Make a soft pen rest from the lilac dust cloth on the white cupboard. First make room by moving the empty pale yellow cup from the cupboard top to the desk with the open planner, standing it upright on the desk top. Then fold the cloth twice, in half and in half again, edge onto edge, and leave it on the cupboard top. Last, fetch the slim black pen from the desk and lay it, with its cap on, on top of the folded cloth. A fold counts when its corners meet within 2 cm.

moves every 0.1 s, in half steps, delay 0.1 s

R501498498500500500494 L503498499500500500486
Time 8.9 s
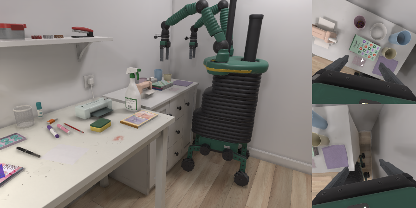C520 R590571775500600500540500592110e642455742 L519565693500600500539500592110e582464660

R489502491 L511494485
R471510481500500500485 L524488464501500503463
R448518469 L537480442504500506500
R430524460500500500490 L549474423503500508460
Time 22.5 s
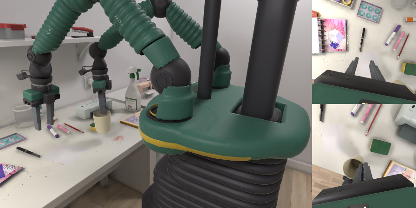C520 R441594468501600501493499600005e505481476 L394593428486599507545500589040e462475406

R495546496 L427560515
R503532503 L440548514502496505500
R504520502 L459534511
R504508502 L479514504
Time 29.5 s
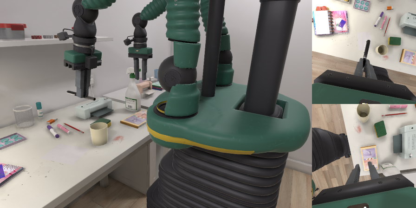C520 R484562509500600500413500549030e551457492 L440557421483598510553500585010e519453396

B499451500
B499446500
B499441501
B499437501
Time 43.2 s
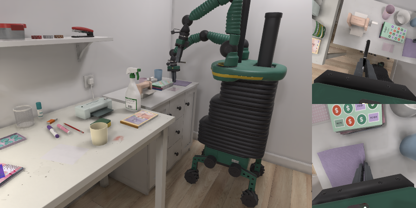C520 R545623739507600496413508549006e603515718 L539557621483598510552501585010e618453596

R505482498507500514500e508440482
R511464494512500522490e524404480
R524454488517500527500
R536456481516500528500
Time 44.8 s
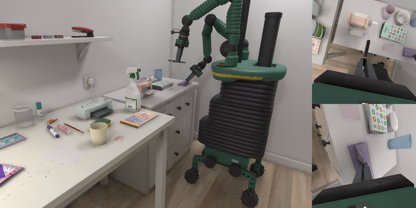C520 R573615723442575532435434537004e605487689 L539557621483598510552501585010e617453596

R506512496
R503504499502500505520
hold
hold
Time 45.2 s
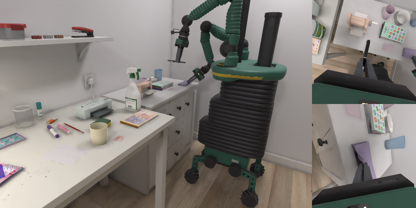C520 R575618722435566537442425533008e599498688 L539557621483598510552501585010e617453596

hold
R506492496
R519478491
R526468489496506498500
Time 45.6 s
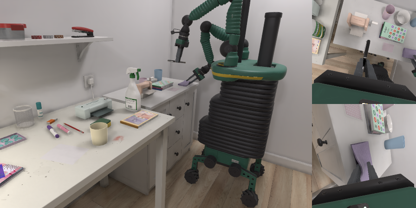C520 R575618722435566537443425533024e599498688 L539557621483598510552501585010e617453596

R520474500488516497500
R511486509483524495500
R506494518479528493500
R503498519478530495503
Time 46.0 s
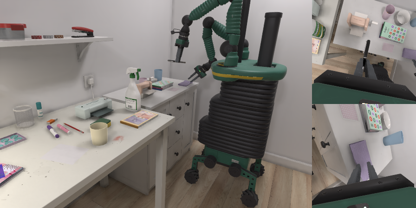C520 R579613722440570538445429544024e604489689 L539557621483598510552500585010e617453596

R501498518478530495500
R501496518479530493500
R501496518477530493500
R503498519477530493500
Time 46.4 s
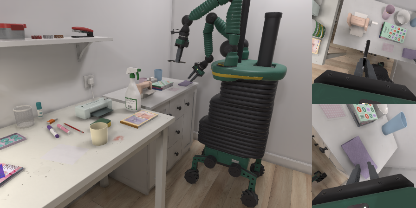C520 R579613726451579538454440565027e610482692 L539557621483598510552501585010e617453596

R501498518476530494500
R502498516478530495500
R502496516479530493503
R502496516477530493500
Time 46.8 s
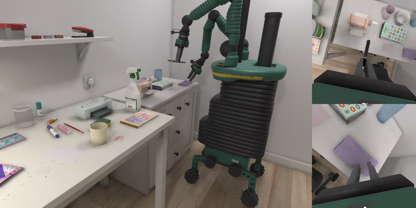C520 R579613729463587534468454583027e614478696 L539557621483598510552501585010e617453596

R502496516476530494500
R502498516478530495500
R502498516479530493500
R502496516479530493500
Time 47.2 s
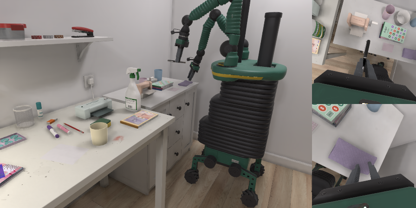C520 R579613733474593526487470594030e617476699 L539557621483598510552501585010e617453596

R501496513478530495503
R501496513478530495500
R501496513476528494500
R501496513477528493500
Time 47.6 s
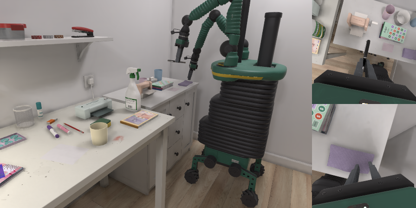C520 R579613736483597516507486599033e617477701 L539557621483598510552501585010e617453596

R500496515479530493500
R498494514478530495500
R501494513478530495503
R499494513478528495500e490524520
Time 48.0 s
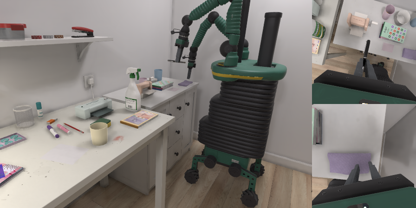C520 R578613739490599502528501596033e615480705 L539557621483598510552501585010e618453596

R499496513478528495500
R498496510483524495500
hold
hold
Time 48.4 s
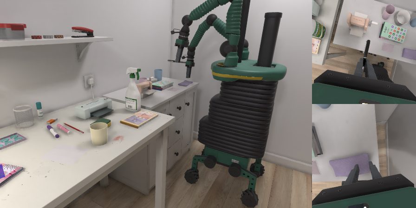C520 R578612742493599489547513587036e614485709 L539557621483598510552501585010e618453596

hold
R509518495
R513538495
R510542496
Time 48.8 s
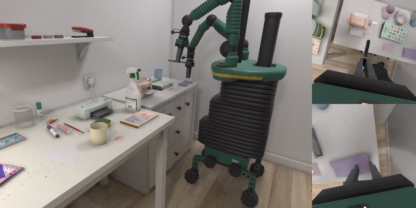C520 R578614741494599488548514587036e613486710 L539557621483598510552501585010e618453596

R503534497499502502500
R503524497
R503518499
R501508498
